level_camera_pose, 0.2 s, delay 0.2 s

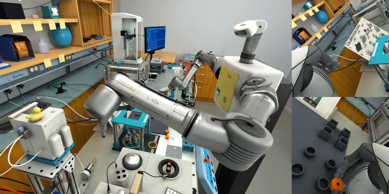R 176 701 1288, 0 100 0, -95 0 31, 18, tips 16 34 133, 25 69 135, 7 68 135, -11 44 68. L -167 380 507, -12 97 23, 44 26 -86, 104, tips 9 10 133, 25 -112 135, 6 -113 135, -11 -113 131. Base. Camera 731, 1 46 89, 100 -3 0
R544675572500600500405500531018t500500500i500500500m500500500r500500500 L458595377488597523544526414104t500500500i500500500m500500500r500500500 B500500500

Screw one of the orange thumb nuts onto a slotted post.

R532662563500600500401500510004t501520493i498487496m500491497r500501495
